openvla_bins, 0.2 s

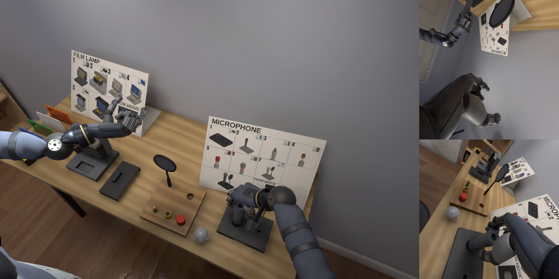R 103 233 883, 1 62 78, -73 -53 43, 45, tips 15 16 125, 24 76 125, 7 77 126, -10 40 66, -22 40 59. L -233 -101 784, 39 -87 30, -89 -44 -12, 39, tips 16 -10 124, 15 -84 125, 6 -43 74, -10 -40 66, -22 -40 59. Camera 1776, 1 -62 -78

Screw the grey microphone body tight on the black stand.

128 129 128 128 79 66 120 128 128 128 128 128 128 128 128 128 128 128 128 128 127 129 128 128 128 128 128 128 103 128 128 128 128 128 128 128 128 128 128 128 128 128 128 128
